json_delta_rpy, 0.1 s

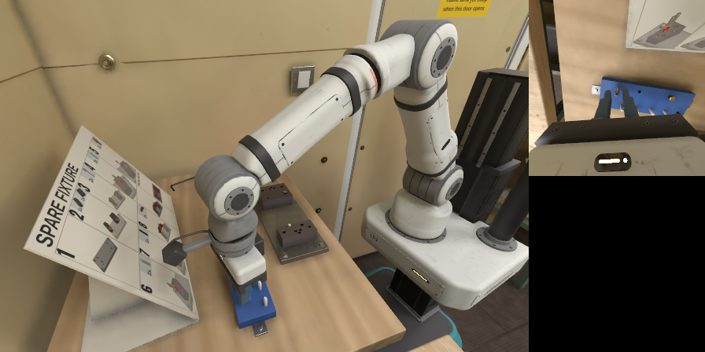R 641 45 60, -1 0 -100, 10 -100 0, 20. Camera 722 318 473, -38 -76 -53, -89 46 -2

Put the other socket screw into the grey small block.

{"arm": {"position": {"x": 0.1, "y": 0.3, "z": -1.6}}}
